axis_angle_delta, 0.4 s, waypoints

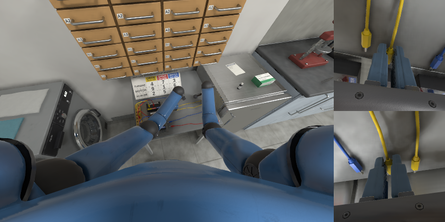R 613 -363 27, 6 -32 -95, 98 20 0, 12. L 542 -39 28, -6 25 -97, -97 -24 0, 12. Base. Camera 98 -3 793, 50 -2 -86, -4 -100 0

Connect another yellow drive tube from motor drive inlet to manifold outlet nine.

right position: -3.3 9.3 3.1; rotation: 0.97 0.22 -0.10 21.5; gripper: 0.0
left position: -4.3 4.5 8.9; rotation: -0.95 -0.31 0.09 25.4; gripper: 0.0
base: 0.0 0.0 0.0
